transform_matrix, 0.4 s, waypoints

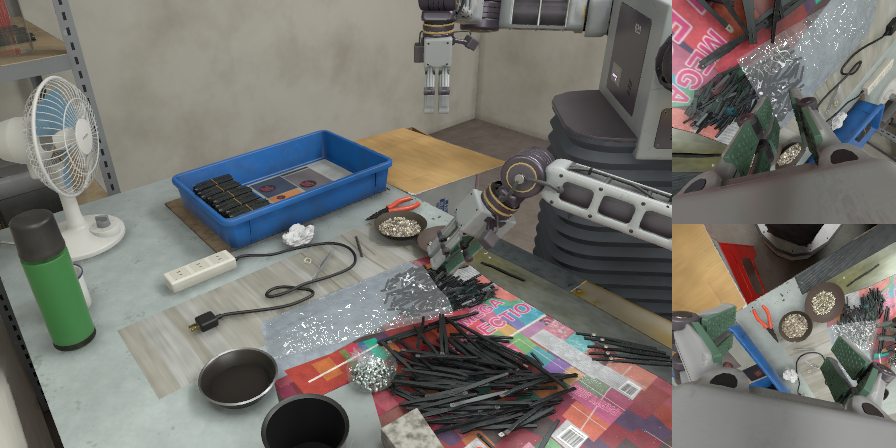R 504 63 1012, 0 0 -100, 0 100 0, 112. L 481 380 821, 55 -14 -82, 81 34 48, 25. Camera 511 1290 1416, 16 -85 -50, -99 -15 -6
right matrix: -1.000 -0.001 -0.002 0.504 -0.001 1.000 -0.002 0.063 0.002 -0.002 -1.000 1.012; gripper: 0.112
left matrix: -0.212 0.807 0.552 0.481 0.931 0.338 -0.136 0.380 -0.296 0.485 -0.823 0.821; gripper: 0.025

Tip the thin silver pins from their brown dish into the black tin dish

right matrix: -1.000 -0.001 -0.001 0.504 -0.001 1.000 -0.001 0.063 0.001 -0.001 -1.000 1.012
left matrix: 0.088 0.791 0.605 0.463 0.964 0.087 -0.253 0.340 -0.253 0.605 -0.755 0.792
